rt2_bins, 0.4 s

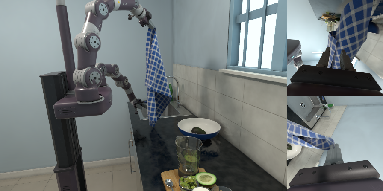R 452 211 1682, 61 63 -48, 14 52 84, 2. L 379 351 1075, 29 -96 -1, 96 29 1, 35. Camera 213 -1038 1513, 12 96 -24, 99 -14 -6

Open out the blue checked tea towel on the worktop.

0 128 128 128 128 128 128 255 138 105 121 145 134 87 174
